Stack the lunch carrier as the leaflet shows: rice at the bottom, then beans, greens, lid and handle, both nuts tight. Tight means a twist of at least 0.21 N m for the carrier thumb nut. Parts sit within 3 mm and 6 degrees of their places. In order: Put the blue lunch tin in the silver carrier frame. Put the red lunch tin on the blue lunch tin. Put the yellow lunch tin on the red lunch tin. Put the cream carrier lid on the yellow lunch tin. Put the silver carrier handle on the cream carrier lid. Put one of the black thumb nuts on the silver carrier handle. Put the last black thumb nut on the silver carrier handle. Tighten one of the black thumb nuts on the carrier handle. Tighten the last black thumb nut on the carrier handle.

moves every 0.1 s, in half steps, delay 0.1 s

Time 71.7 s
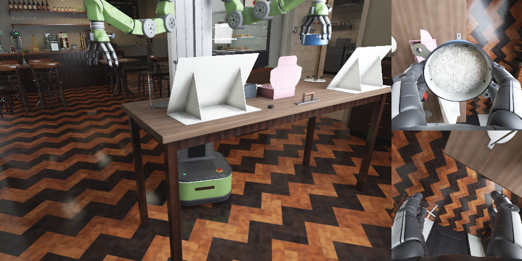C520 R389526560500600500585500448126t518426647i518574647m482574647r482426647e431486620 L643500582500600500541500409112t519567647i518439648m482439648r482566646e592465633

L394490419498516500500i501549497m501549497r501447498
L389492424498516500500i501549497m501549497r501447498
L386494428500516500500i501549497m501549497r501447498
L384496435500516502500i501549497m501549497r501447498
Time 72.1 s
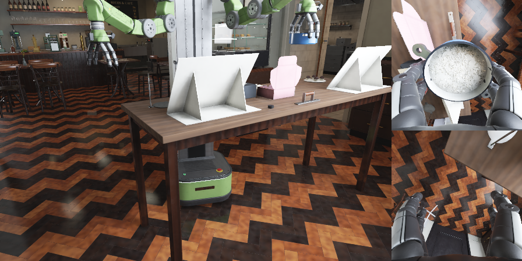C520 R389526560500600500585500448126t518426647i518574647m482574647r482426647e431486621 L624499567500600500532500405112t519567647i518439648m482439648r482566646e584465628

L381496442498514502500i501549497m501549497r501447498
L376496449498514500500i501549497m501549497r501447498
L382496458498514500500i501549497m501549497r501447498
L423498476500510502500i501549497m501549497r501447498
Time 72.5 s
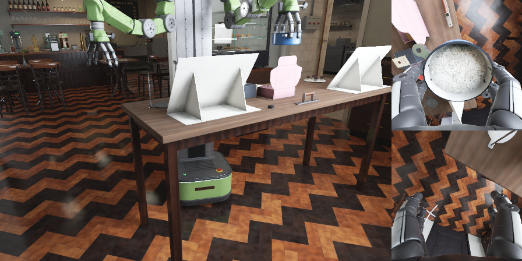C520 R389526560500600500585500448126t518426647i518574647m482574647r482426647e431486621 L596499553501600500520500402112t519567647i518439648m482439648r482566646e570464621

L472496492i501549497m501549497r501447498
Li501549497m501549497r501447498e497470507
L505496505498500500500i502549497m502549497r502447498
Li502549497m502549497r502447498
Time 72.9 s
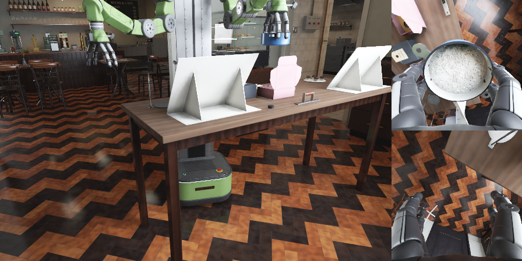C520 R388526560500600500585500448126t518426647i518574647m482574647r482426647e431486621 L589499551500600500518500402112t519567647i518439648m482439648r482566646e569464620

Li502549497m502549497r502447498
L501498504i502549497m502549497r502447498
Li502549497m502549497r502447498
L472496496500504500500i502549497m502549497r502447498
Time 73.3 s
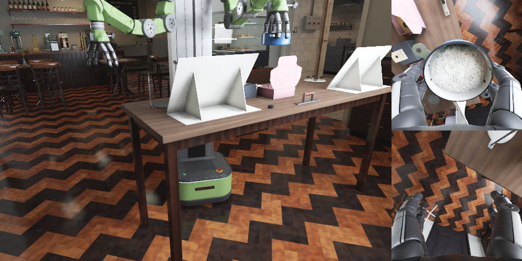C520 R389526560500600500585500448126t518426647i518574647m482574647r482426647e431486621 L589499551500600500517500402112t519567647i518439648m482439648r482566646e569465621

Re500502498 L423496484500510500500i502549497m502549497r502447498e466484495
L383496478500514500500i502549497m502549497r502447498
L367496480498514500500i502549497m502549497r502447498
L362496487498514500500i502549497m502549497r502447498
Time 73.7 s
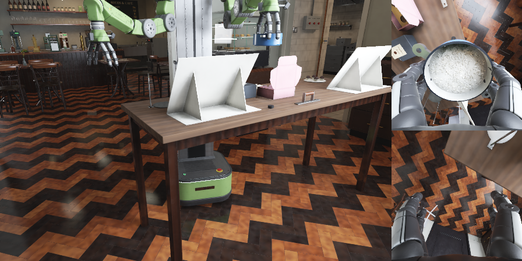C520 R389526560500600500585500448126t518426647i518574647m482574647r482426647e431487620 L573499548500600500510500401112t519567647i518439648m482439648r482566646e560463620

L363494493500516500500t498477504i502549497m502549497r502447498
L367496500500516502500i502549497m502549497r502447498
L369496508500514502500i502549497m502549497r502447498
L370496516498514502500i502549497m502548497r502447498
